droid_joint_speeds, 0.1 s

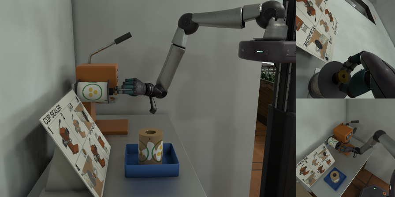R joints 38 95 8 65 -64 -86 -60, 685 -182 238, 98 -19 1, 17 92 34, 24, tips 14 26 124, 24 66 125, 6 64 124, -10 42 56, -22 41 51. Torso joints 912. Base. Camera 836 1015 476, -23 -95 -22, -97 24 0

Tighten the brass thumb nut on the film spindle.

[0.00, 0.00, 0.00, 0.00, 0.00, 0.00, 0.00, 0.86, -0.041, -0.164, 0.039, 0.009, 0.099, 0.021, 0.002, 0.063, 0.020, 0.014, -0.015, 0.002, 0.000, 0.000, 0.000, 0.000, 0.000, 0.000, 0.00]
